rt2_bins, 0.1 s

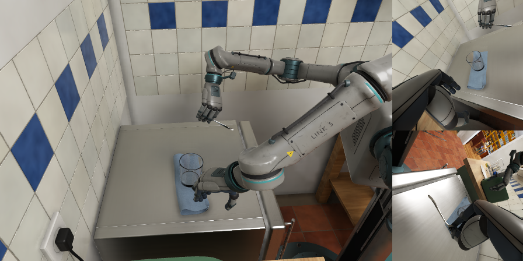R 591 -93 981, 37 6 -93, -43 89 -12, 0, tips 17 42 120, 23 55 121, 4 51 122, -13 50 120, -28 52 106. L 484 293 1025, 0 1 -100, -90 44 0, 50, tips 15 -15 122, 21 -80 123, 4 -80 123, -12 -80 119, -28 -82 106. Camera 420 744 1609, 19 -76 -62, -97 -23 -2

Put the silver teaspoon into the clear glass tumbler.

0 133 144 141 131 115 131 255 128 128 128 128 128 128 128 128 128 128 128 128 128 128 128 128 128 128 128 128 128 117 128 128 128 128 128 128 128 128 128 128 128 128 128 128 128
